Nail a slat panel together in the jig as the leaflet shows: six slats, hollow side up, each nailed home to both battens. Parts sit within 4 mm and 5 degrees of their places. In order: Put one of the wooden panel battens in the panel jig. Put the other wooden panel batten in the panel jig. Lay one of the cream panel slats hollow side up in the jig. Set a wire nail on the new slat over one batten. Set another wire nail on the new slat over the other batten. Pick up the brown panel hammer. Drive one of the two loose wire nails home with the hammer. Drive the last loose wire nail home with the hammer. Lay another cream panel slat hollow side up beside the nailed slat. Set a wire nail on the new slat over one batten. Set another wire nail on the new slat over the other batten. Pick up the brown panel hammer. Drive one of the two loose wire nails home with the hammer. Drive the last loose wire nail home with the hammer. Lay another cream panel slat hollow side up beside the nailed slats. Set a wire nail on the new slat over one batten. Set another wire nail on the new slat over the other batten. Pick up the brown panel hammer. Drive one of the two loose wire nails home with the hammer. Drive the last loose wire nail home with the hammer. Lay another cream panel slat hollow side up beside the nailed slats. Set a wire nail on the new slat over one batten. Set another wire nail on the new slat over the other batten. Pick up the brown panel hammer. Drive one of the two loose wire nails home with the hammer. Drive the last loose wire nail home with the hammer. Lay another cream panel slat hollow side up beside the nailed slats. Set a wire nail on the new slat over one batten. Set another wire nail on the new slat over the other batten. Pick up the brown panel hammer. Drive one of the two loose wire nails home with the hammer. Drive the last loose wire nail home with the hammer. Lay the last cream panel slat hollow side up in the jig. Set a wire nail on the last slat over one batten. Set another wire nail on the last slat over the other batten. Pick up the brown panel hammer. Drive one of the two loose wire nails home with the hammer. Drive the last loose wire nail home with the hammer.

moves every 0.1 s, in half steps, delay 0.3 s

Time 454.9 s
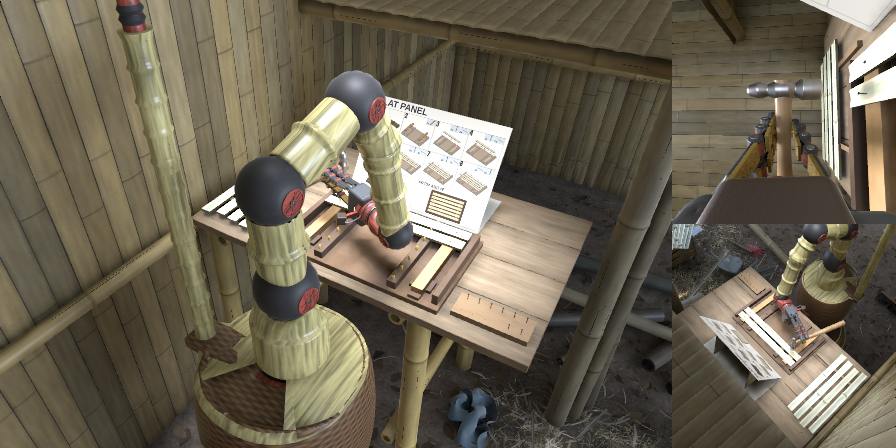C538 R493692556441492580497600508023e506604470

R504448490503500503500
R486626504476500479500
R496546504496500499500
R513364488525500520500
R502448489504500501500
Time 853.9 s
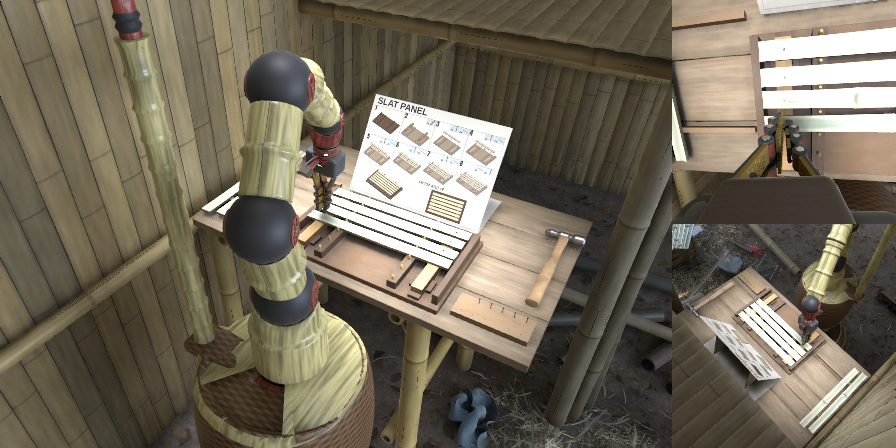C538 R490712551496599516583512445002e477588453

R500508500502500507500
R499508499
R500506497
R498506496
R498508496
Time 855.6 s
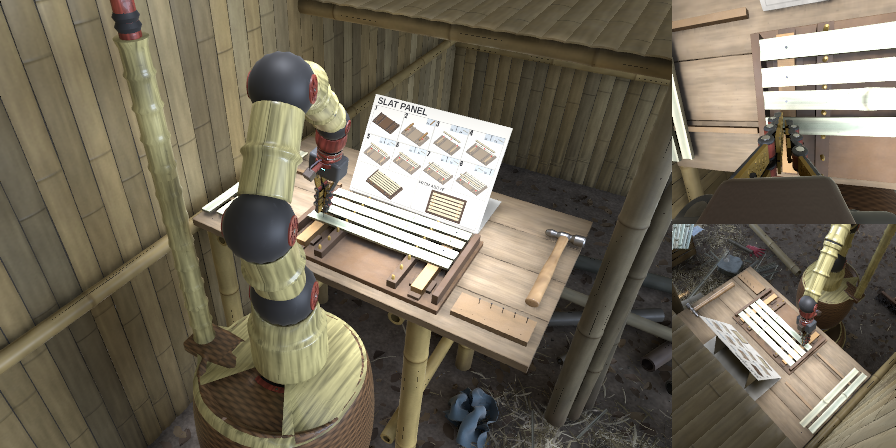C538 R490715552489598519582520446002e478589454

R498514496502500504500
R498514496501500501500
hold
hold
hold
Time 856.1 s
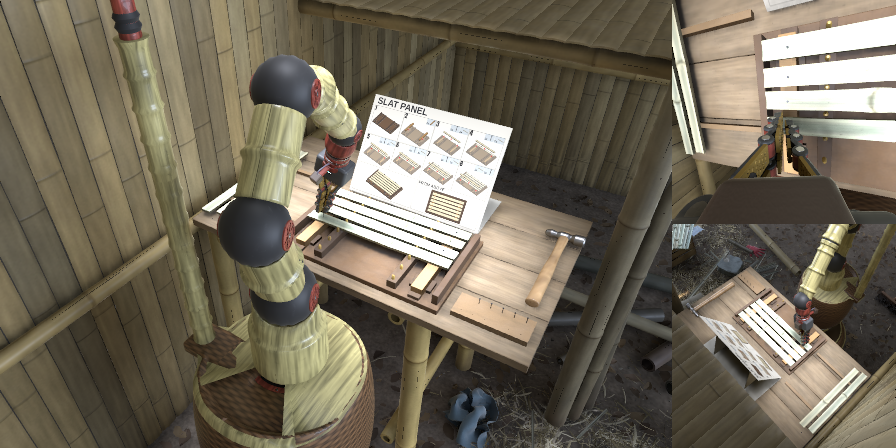C538 R491715551481595524580529447002e479590453

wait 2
R498514493502500504500
R497516492505500510500
R497518492508500515500
R497520492510500516500
R497520492508500515500
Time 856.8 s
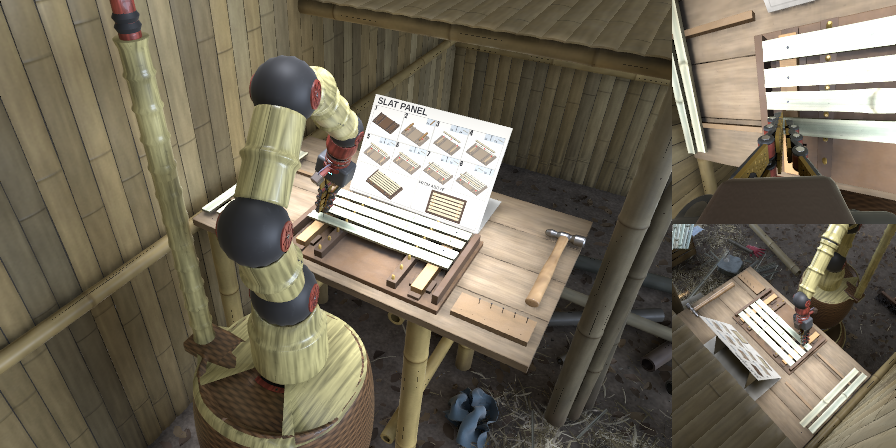C538 R491715551479594525579532448002e479590452

R497520492506500511500
hold
R493520493
hold
hold
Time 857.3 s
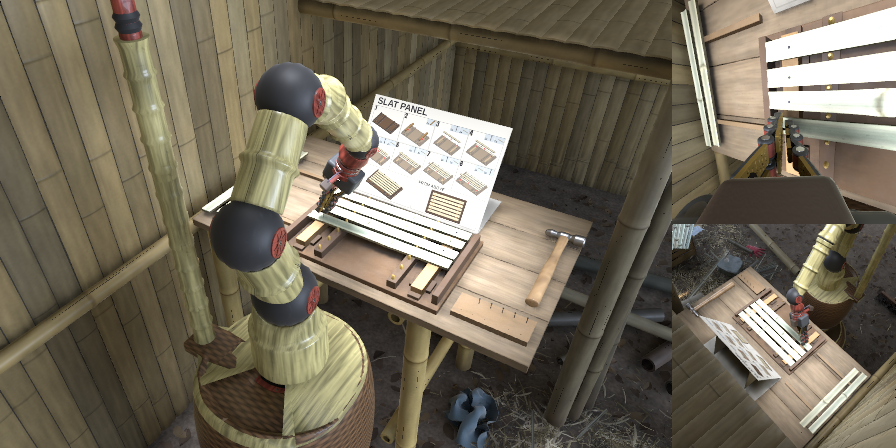C538 R492715551468589533575545451003e481592451

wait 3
R493522493500500506500
R493522493505500510500
R494524492507500514500
R493524493507500514500
R493524493507500514500
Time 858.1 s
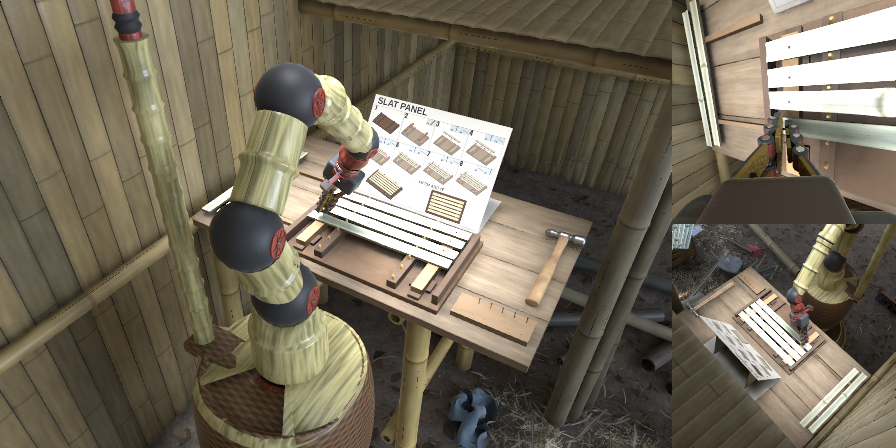C538 R492715551467588534574546451003e481592451

R491524495505500510500
R490524496503498505500
R490524496499498501500
R489524498497500500500
hold
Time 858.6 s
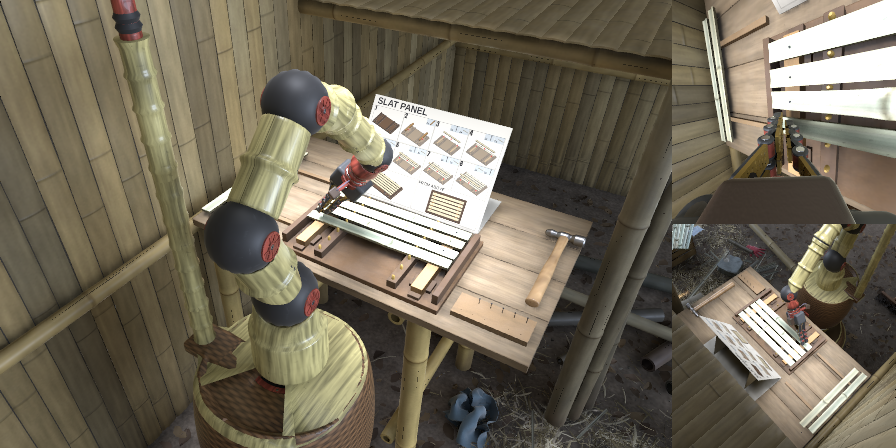C538 R492716550457581540568558455003e483595451

hold
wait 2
R487526497
R487530497
hold
hold
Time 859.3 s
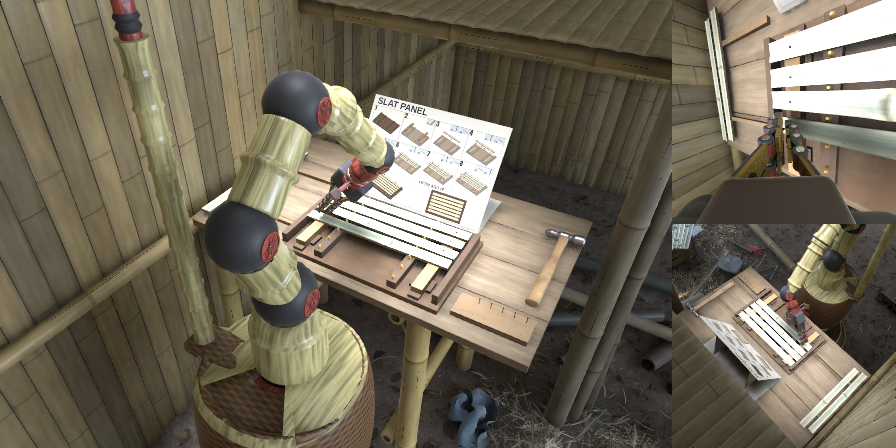C538 R492716550456580540568559456003e483595451

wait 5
R486534498
R484536497
R484536497
hold
hold
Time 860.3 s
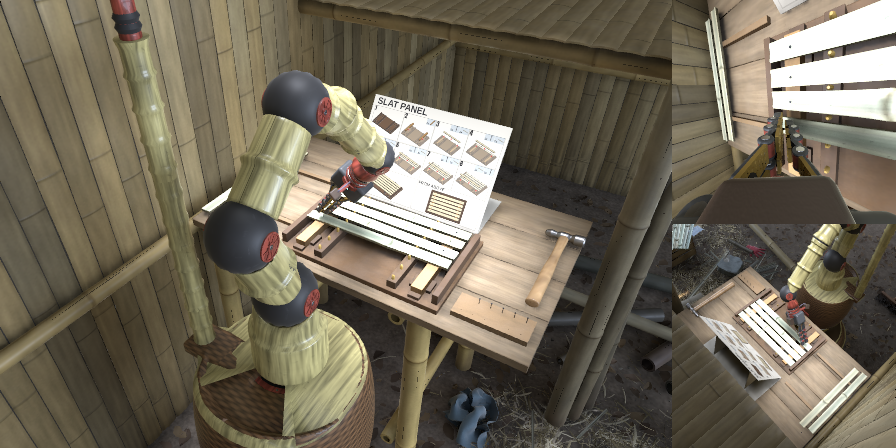C538 R492716550456580541567559456003e483595451

hold
hold
hold
hold
hold
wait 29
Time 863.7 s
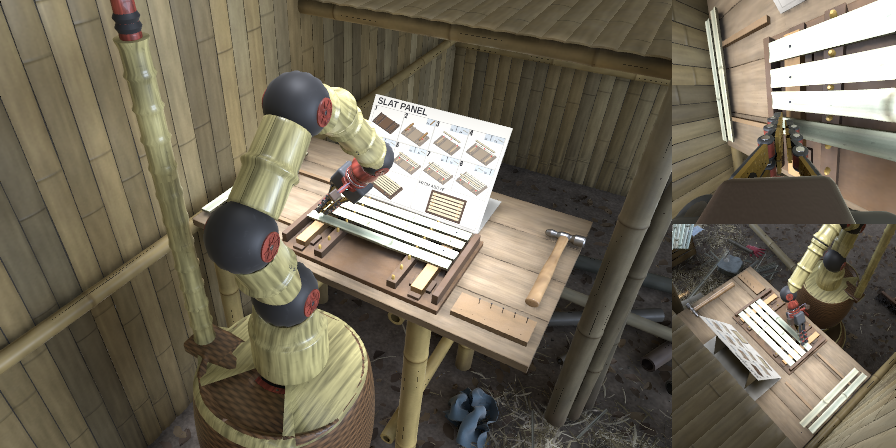C538 R492716550456580541567559456003e483595451

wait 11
R487526497
R490522496
R491516498499500501500
R491512498
R493506499500500500500
R493502499
hold
hold
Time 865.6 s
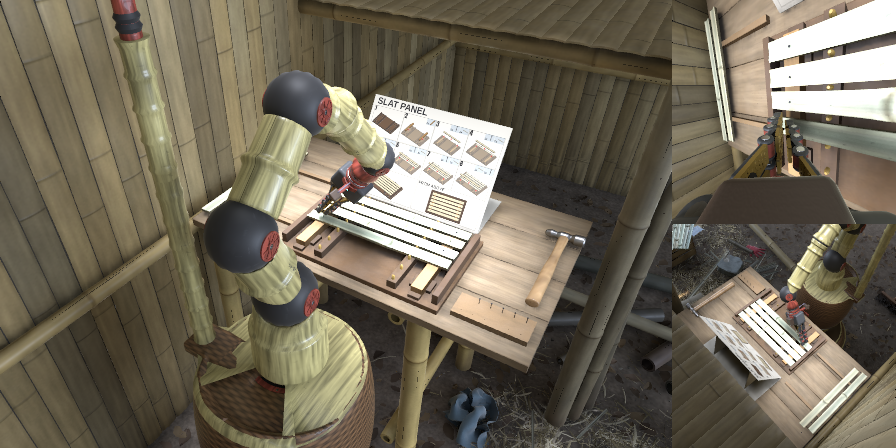C538 R492716550456580541567560456003e483595451

hold
R496502499501500501500
R497500497501500501514
R497500497501500501506
R496500499
hold
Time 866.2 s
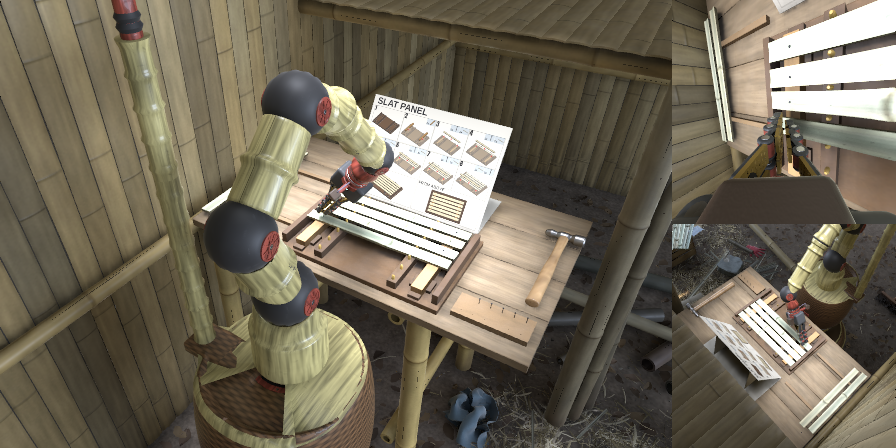C538 R492716550457580541568559456003e483595451

hold
hold
hold
hold
R505486494
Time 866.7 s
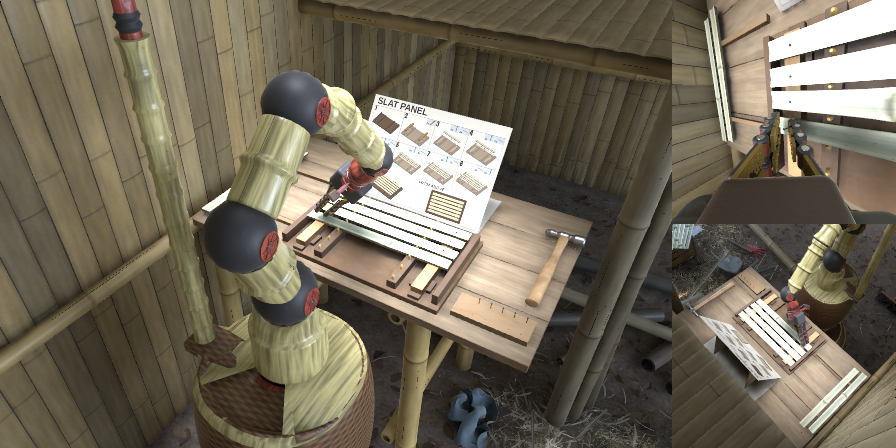C538 R492717550456580541567559456012e483595451

R509472490
R513454485
R519446479499500499503e490488475
R543454463497500497503e491490474
R569474446495500493503
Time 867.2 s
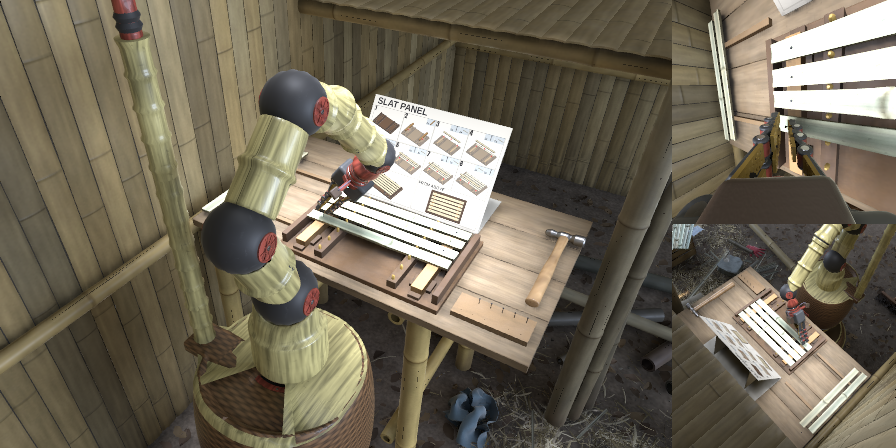C538 R493713549456580541567560456012e482594449

R585490437494500492503
R589502435494498492496
R591508433492498491500
R591508433492500491500
R589506432494500489506
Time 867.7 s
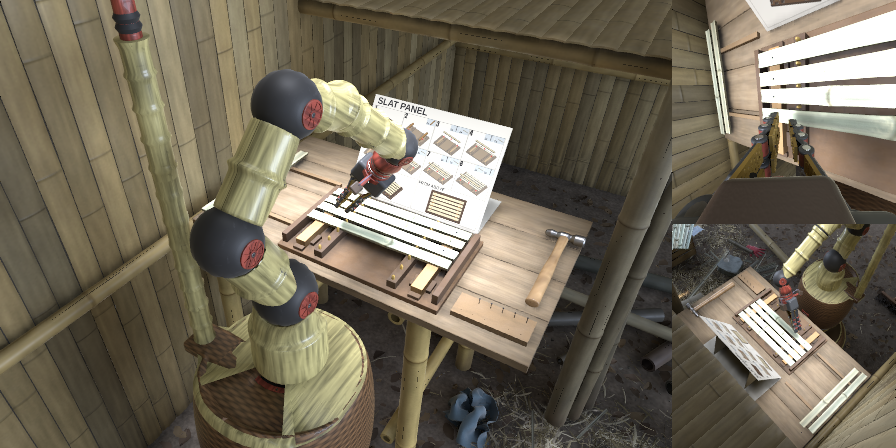C538 R508705537460583539570555454015e480591442

R589508432494500489500
R589508432492500488500
R591508433491500489500
R591508433491500489500
R589508432491500489500
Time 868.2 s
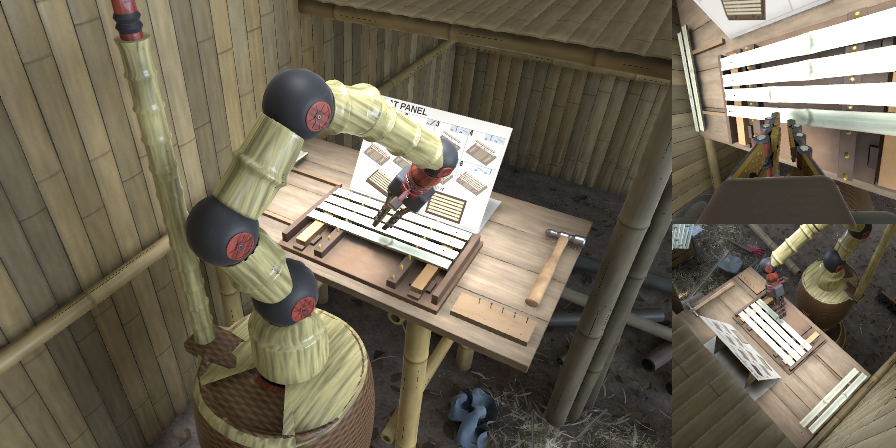C538 R532708520466587535574548452011e485591442

R589506432492500488500
R591506433494500489500
R591508433494500489500
R591508433492500488500
R589508432491500489500
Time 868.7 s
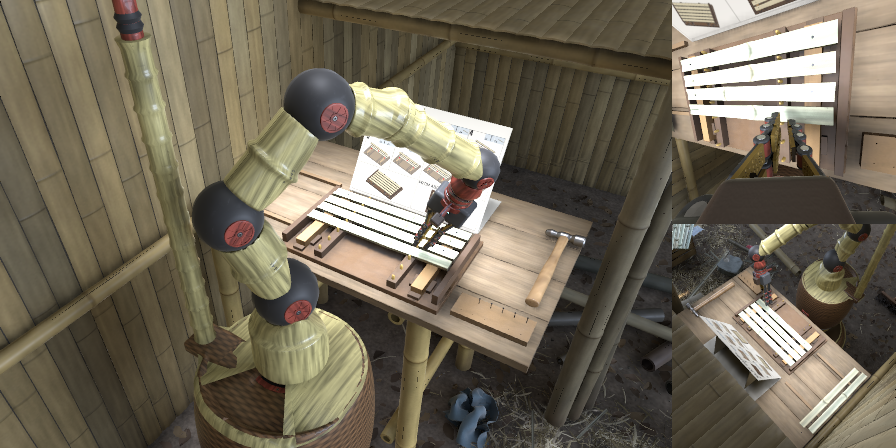C538 R556710503474592530577538450011e492592443

R588508431491500489500
R584512432494500489500
R570516436494500489500
R535532443
R500544452
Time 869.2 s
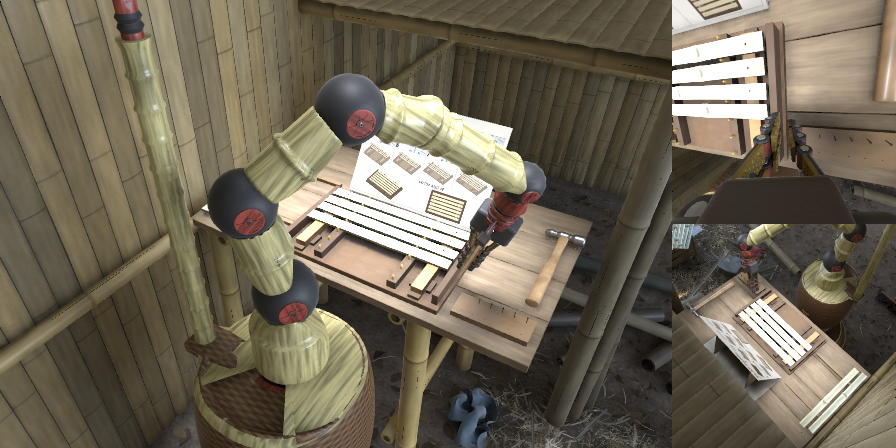C538 R577712487481595525580530448011e504594443

R484542467
R487530481
R493522493
R497518497
R499510499
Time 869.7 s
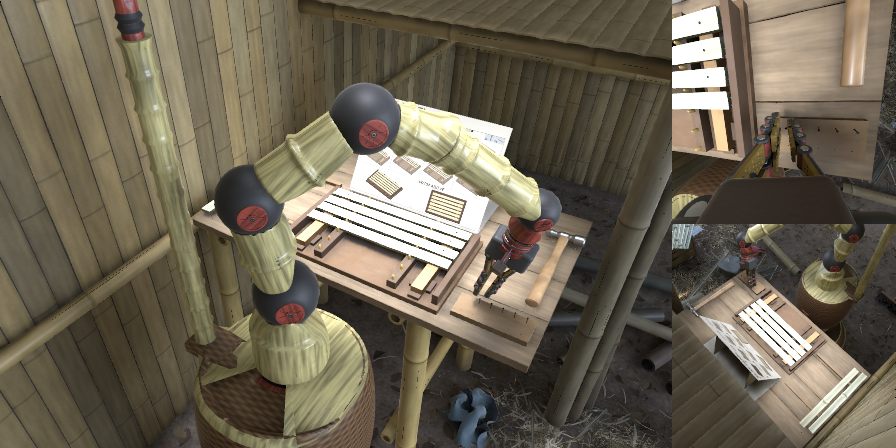C538 R585721474485596522581525447011e510597441

Re492514501
R497496500
hold
hold
hold
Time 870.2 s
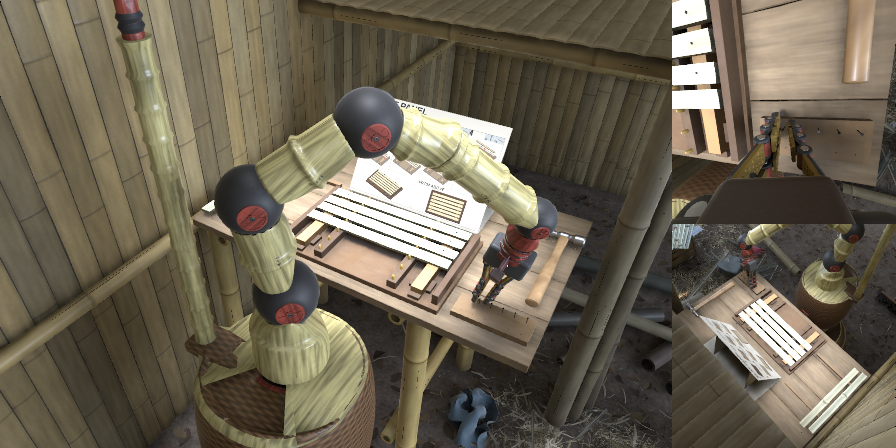C538 R584725473485596522581525447011e511598441

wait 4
R494496500
hold
hold
hold
R497498500
R496498502500500500489
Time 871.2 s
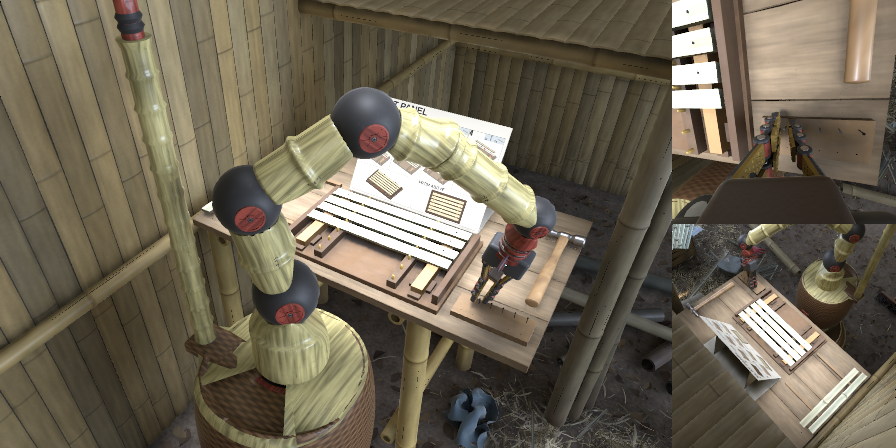C538 R584725473485596522581525447011e510598441

hold
hold
hold
hold
hold
hold
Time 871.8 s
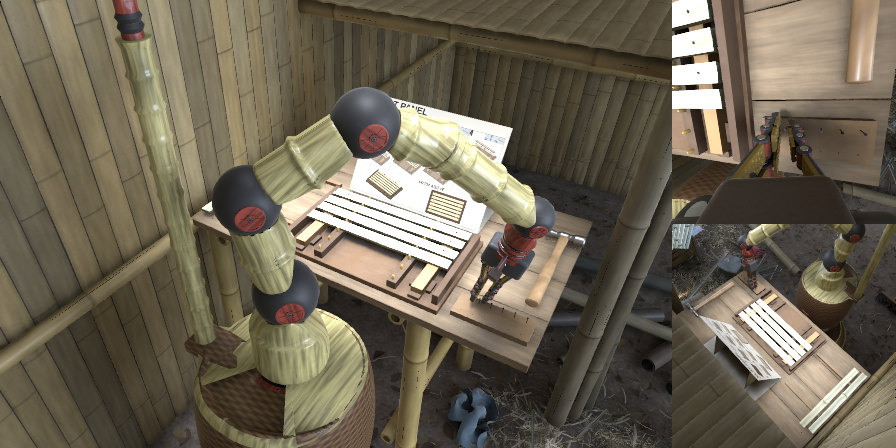C538 R584725474485596522581525447009e510598441

hold
hold
hold
R497488500
R497476500
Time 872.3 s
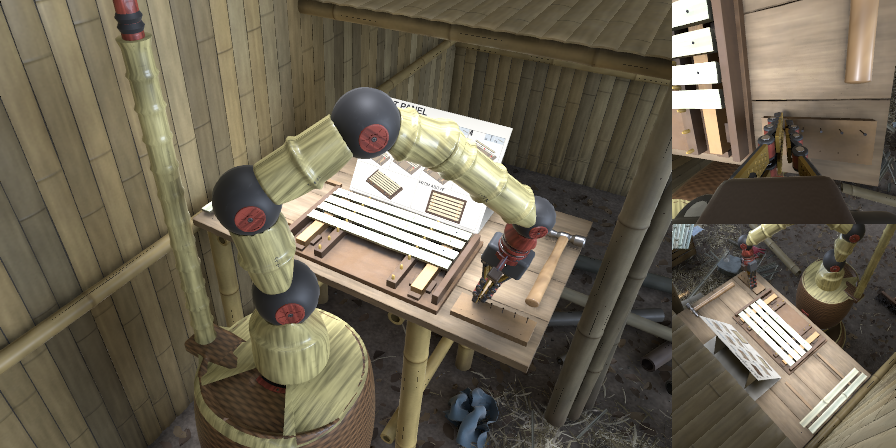C538 R584725473485596522581525447002e510598441

R497464500
R497454500
R492436509499500499500e469484499
R479426524497500497500e456480501
R461444551497500495500e449482506
R444476573495500493500e453486511
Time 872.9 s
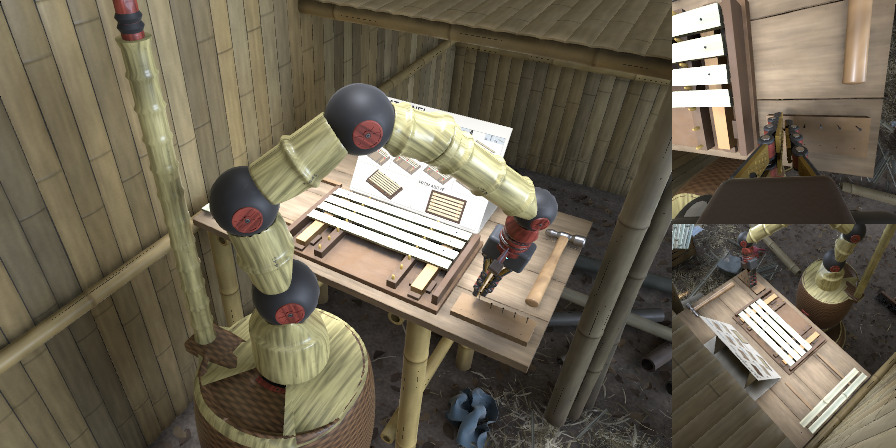C538 R584719474485596522581524447002e507596440

R436498585495500493500e457494513
R437498586497500492500e461494511
R441498579497500492500e468496509
R448500568497500495500e478498507
R463512545500500497500e492504509
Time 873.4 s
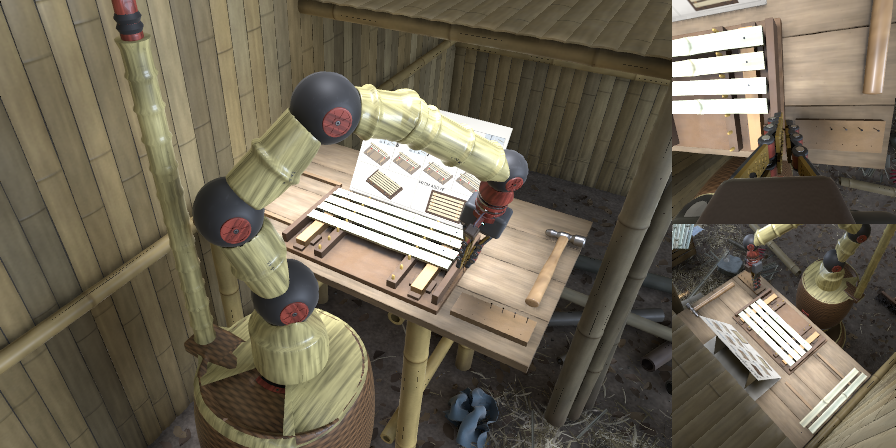C538 R575709486490598518582518446002e494592441

R481520521e505506510
R496514505e508504507
R500504500e506502505
Re503502503
hold
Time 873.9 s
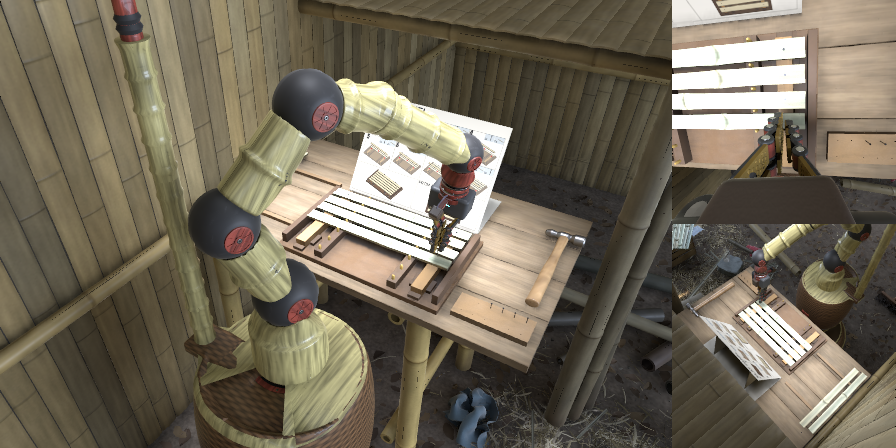C538 R562711503496599515583512446002e488592443

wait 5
R500498497
hold
R500498497
hold
hold
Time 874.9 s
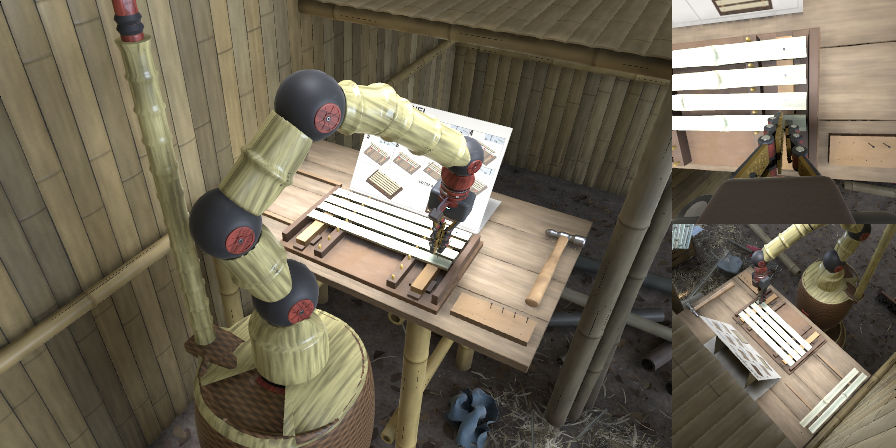C538 R562712504495599516583513446002e489592443

R500502500502500504500
R500506503505500507500
R500508503505500507500
R499506501
R497508500
R497508497
hold
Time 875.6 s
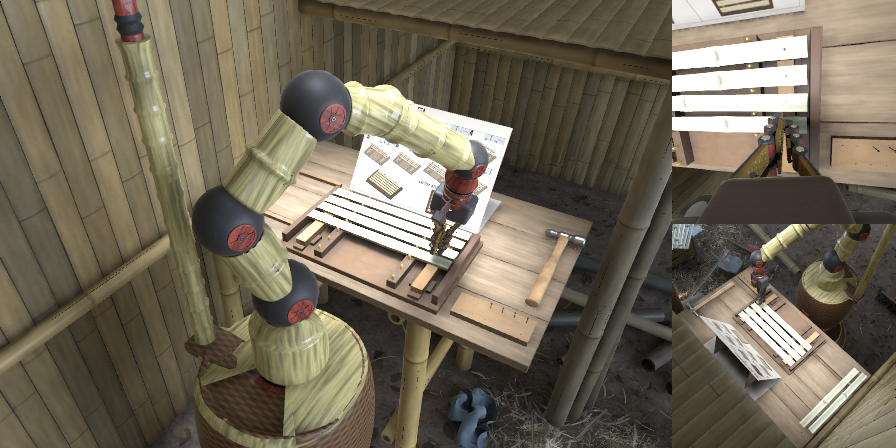C538 R562714504492598518582517446002e491593444

hold
hold
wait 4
R497508497502500504500
R497508497505500507500
R497510497506500511500
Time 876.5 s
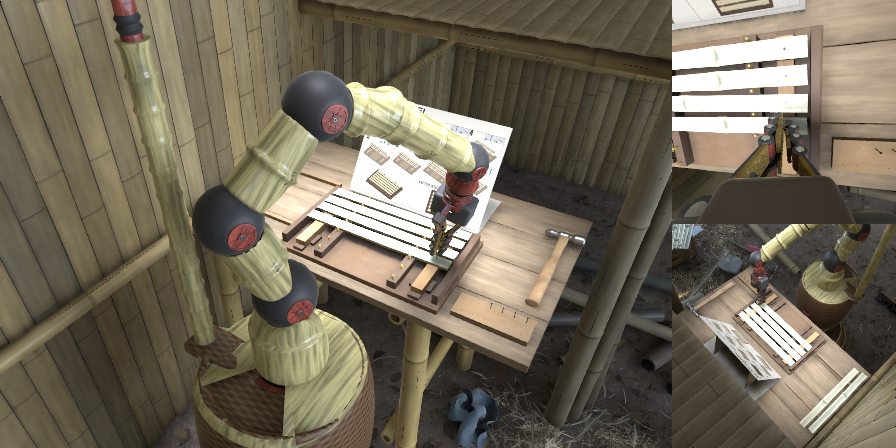C538 R562715504491598518582517446002e492593444

R496512499508500512500
R496512499506500511500
R496512499506500508500
hold
R494512498
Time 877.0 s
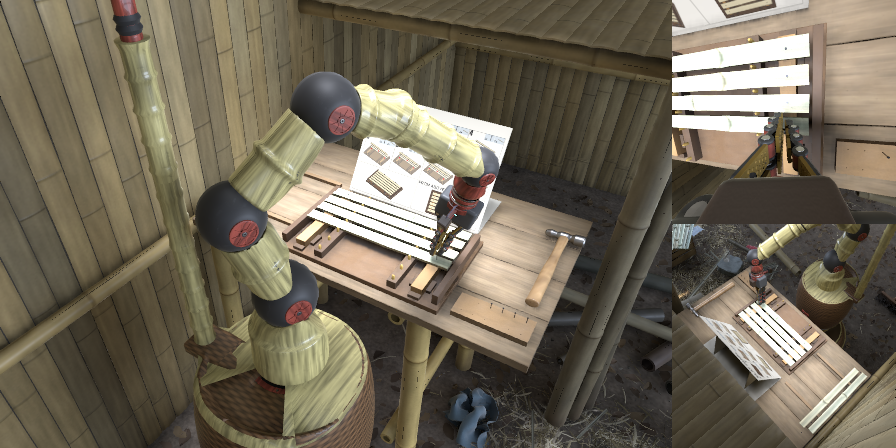C538 R562715504485596522581525447002e495594445

hold
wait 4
R493514499502500504500
R494514498503500508500
R494516498506500511500
R494516498508500512500
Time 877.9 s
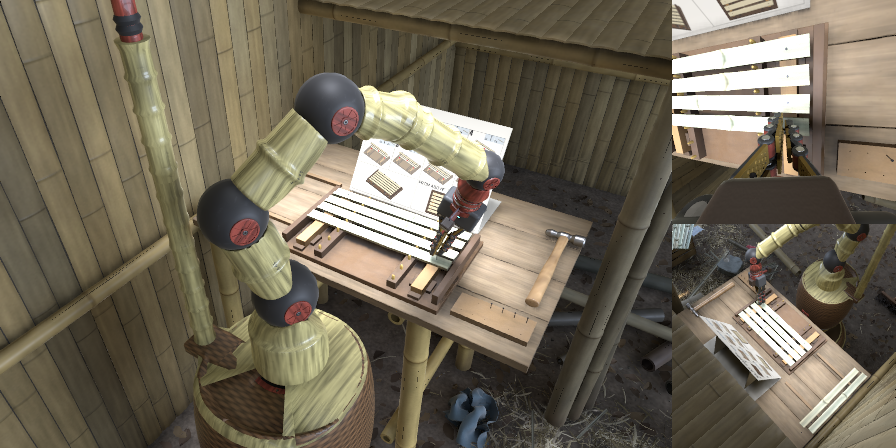C538 R563715504482595525580529448002e496594445

R491518498506500511500
R490518499505500510500
R490518499
hold
hold
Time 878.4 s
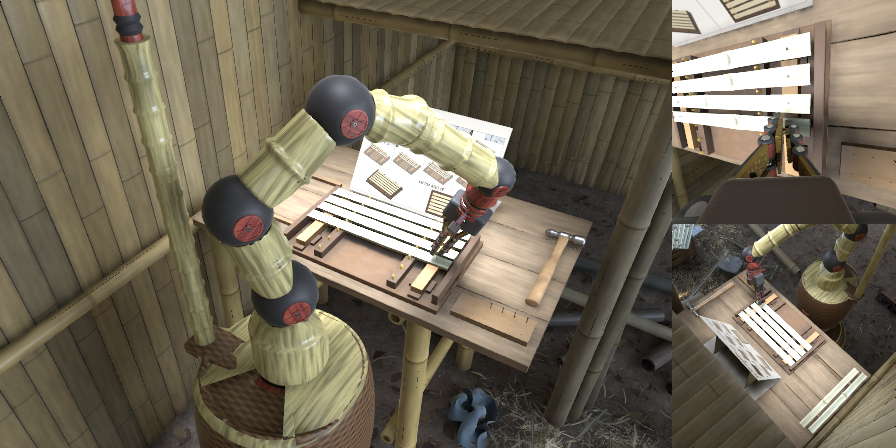C538 R563715504474592529577538449003e501595446

hold
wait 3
R490518499503500505500
R490520499505500510500
R490520499507500514500
R490522499508500515500
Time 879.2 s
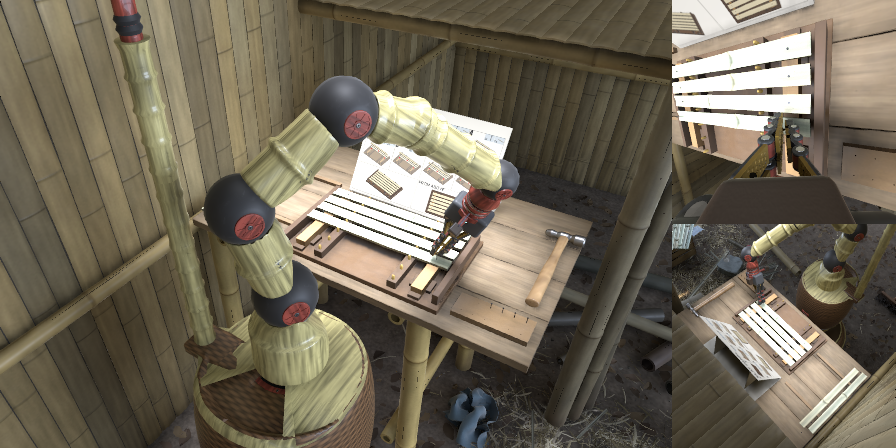C538 R563715504473591531577540450003e502596446

R490522499509500514500
R490522499509500514500
R490522499508500512500
R489524501506500511500
hold
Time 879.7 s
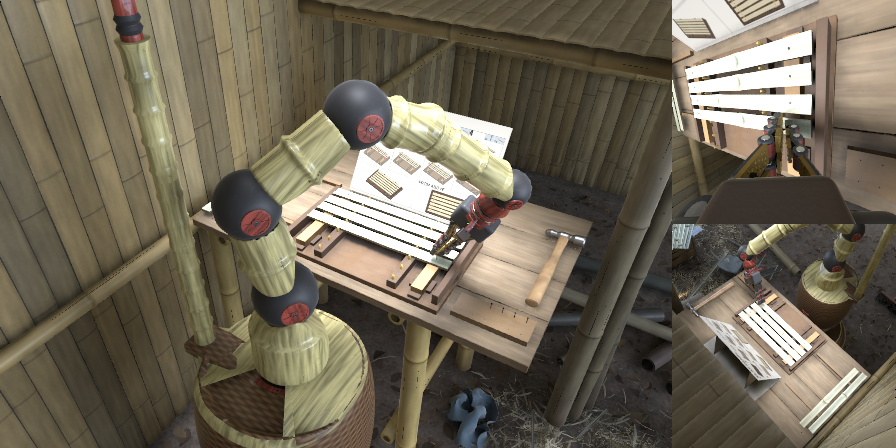C538 R563715503464586536573550452003e508598447

R486522501500500503500
hold
hold
hold
hold
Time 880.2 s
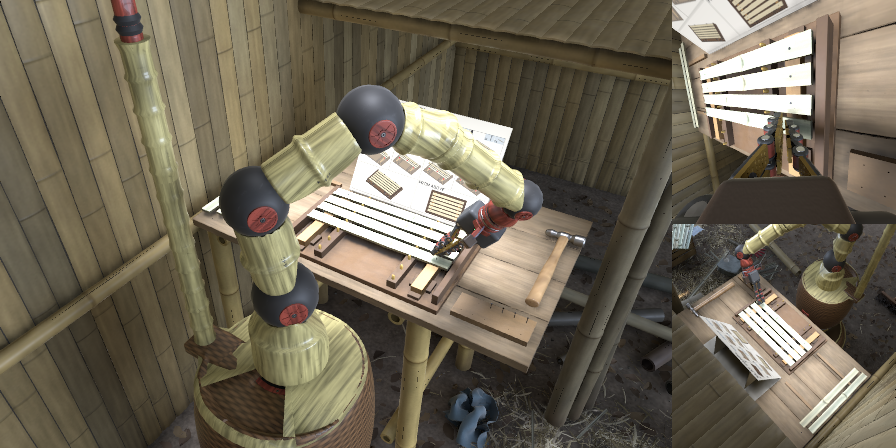C538 R564716503457581540568558455003e512600447

hold
R486526501
R486530501
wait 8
R486528501
hold
hold
hold
hold
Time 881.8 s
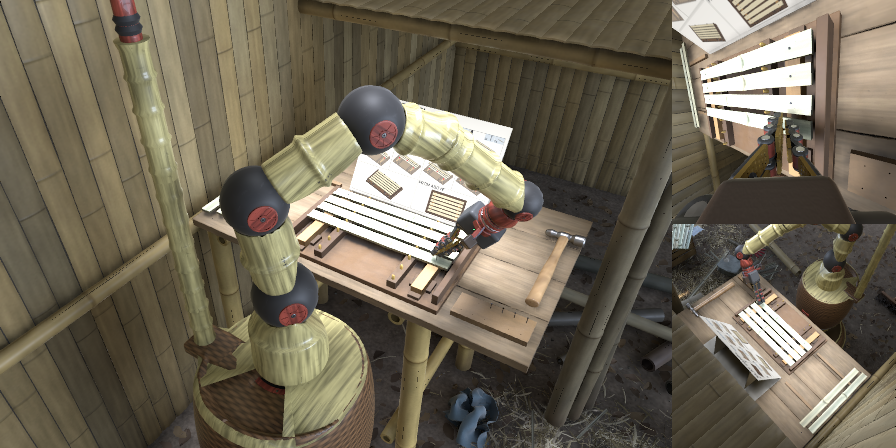C538 R564716503457581541568559456003e513600447

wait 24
R487522502
R489518501
R489514501500500500500
R492510501
R492506501
R492502501
hold
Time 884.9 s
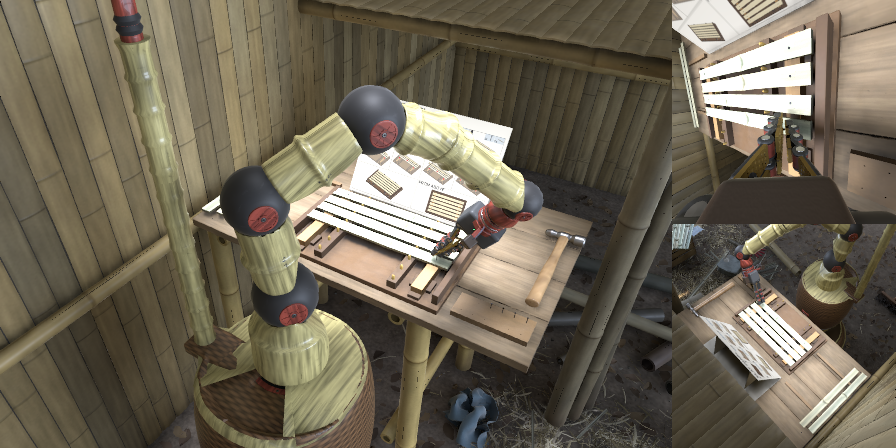C538 R564716503457581540568558455003e513600447

hold
hold
R494502500
R494500500501500501514
R494500500501500501506
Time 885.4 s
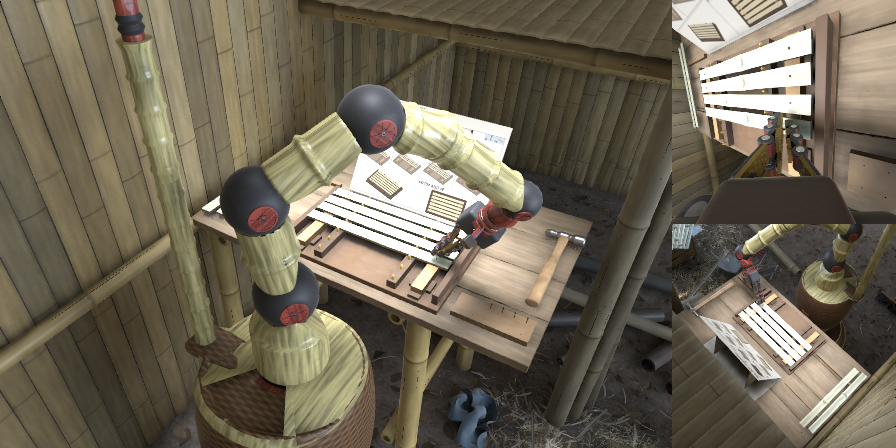C538 R564716503457581540568558455003e512600447

hold
hold
hold
hold
R499498499
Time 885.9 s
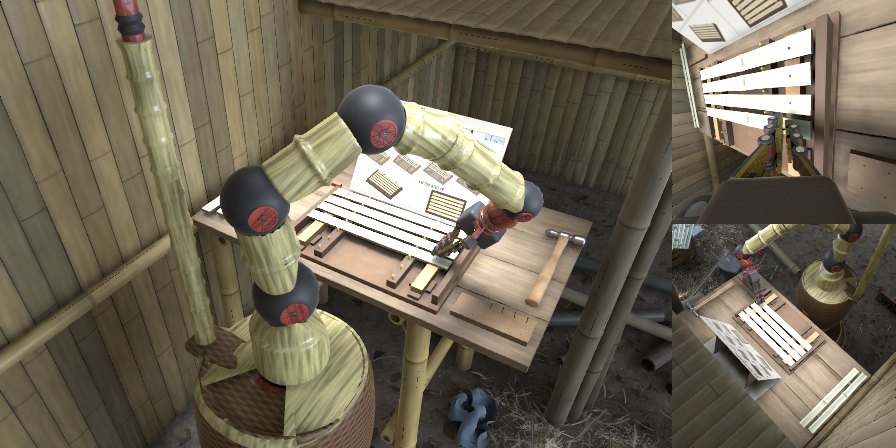C538 R564716503457581541568559456004e512600447

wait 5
R497496500
hold
hold
R497498500
hold
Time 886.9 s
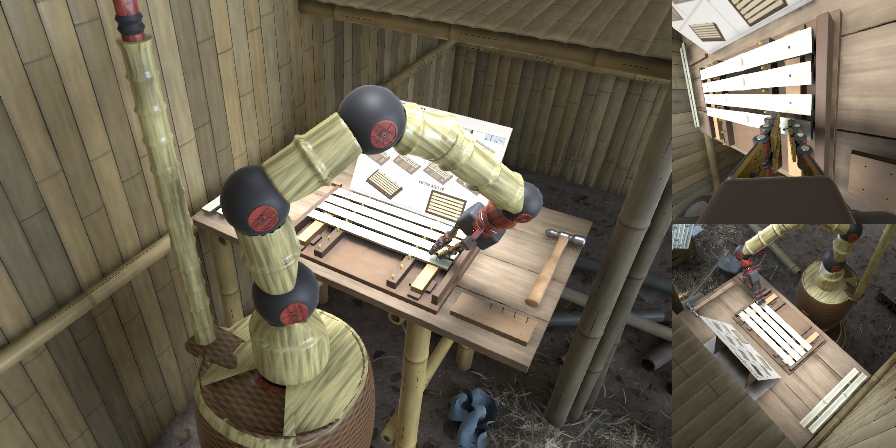C538 R563717503457580541568559456012e513600447

hold
R501486496
R505472491
R511454488
R515446489497500497530
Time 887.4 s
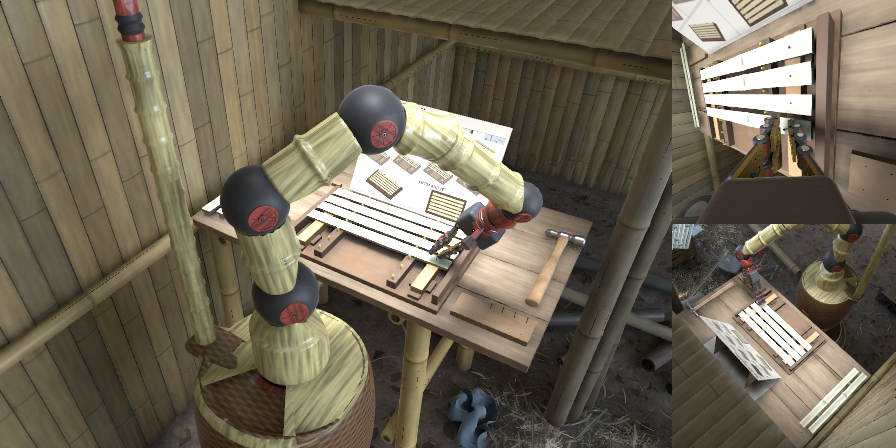C538 R563716503457580541568559456012e513600447

R525452493490498491500
R535468496483498483500
R544484502477500477500
R547494504476500473500
R549498505474498472500
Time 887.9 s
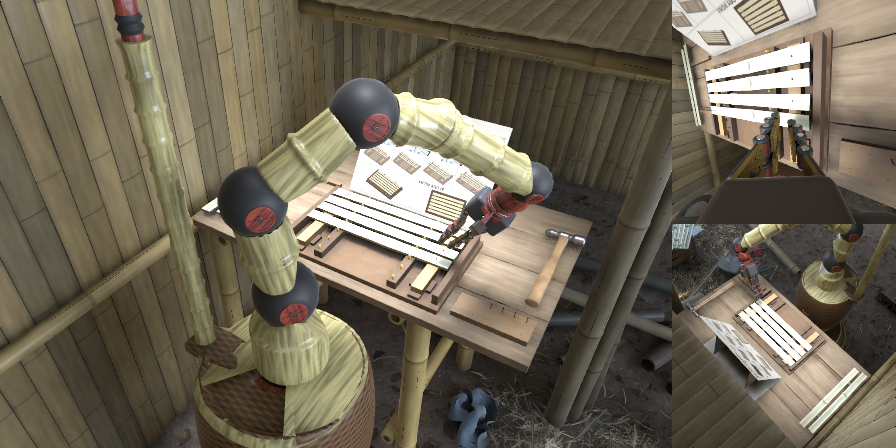C538 R568706501460584537571554454012e510597445

R549500505474498472500
R551500505474500472500
R553500507474500472500
R557500511476498473500
R562502515479498476500
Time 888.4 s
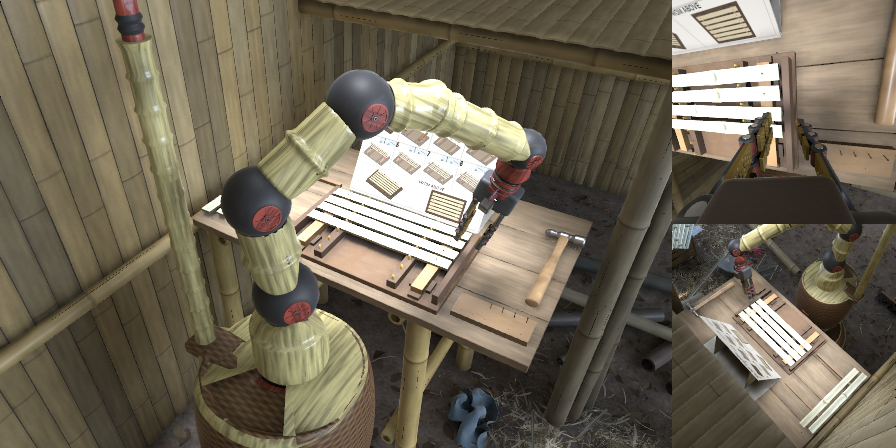C538 R582705502481597516580525446042e508595449

R579506522488500484500
R595508528
R603512532
R601512533
R600512535
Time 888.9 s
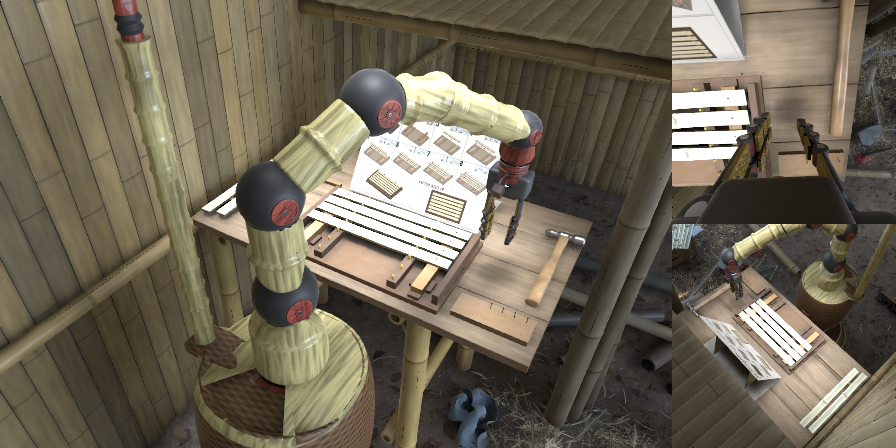C538 R597706506499600500583501444042e514597457

R600512535
R600512535
R597514535
R590516534
R577522533
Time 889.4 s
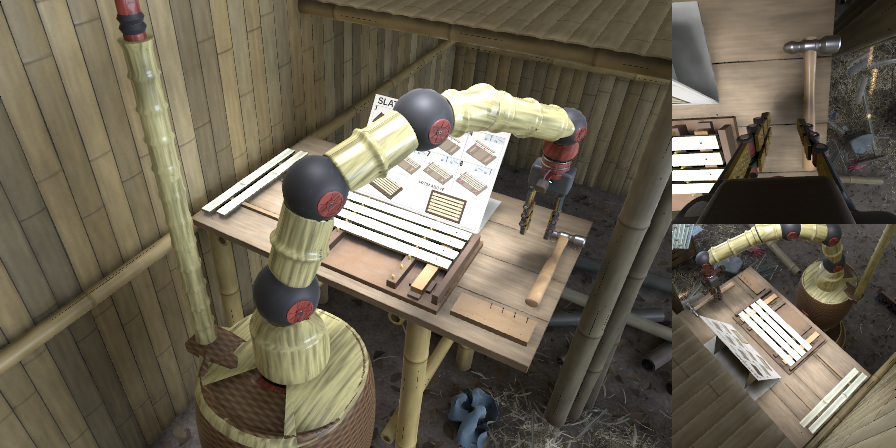C538 R627710516499600499583500444042e536611467

R553526528
R527528521
R508514512
hold
hold
